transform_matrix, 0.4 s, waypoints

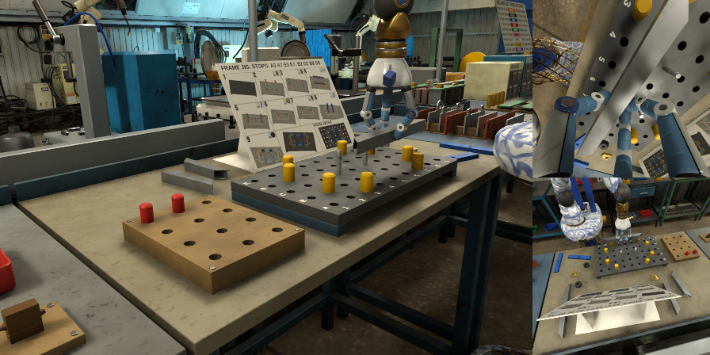R 357 330 128, 0 -1 -100, 100 0 0, 16, tips 0 -26 146, 7 9 142, -5 9 142. Base. Camera -87 1107 298, 69 -66 -29, -70 -72 -2
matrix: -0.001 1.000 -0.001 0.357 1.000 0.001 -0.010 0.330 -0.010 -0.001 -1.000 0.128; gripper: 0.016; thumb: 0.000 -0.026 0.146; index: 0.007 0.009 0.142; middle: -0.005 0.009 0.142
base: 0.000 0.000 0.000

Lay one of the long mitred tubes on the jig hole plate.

matrix: -0.015 1.000 0.000 0.357 1.000 0.015 0.001 0.353 0.001 0.000 -1.000 0.109; gripper: 0.001; thumb: 0.000 -0.002 0.135; index: -0.007 -0.005 0.130; middle: 0.010 -0.006 0.129
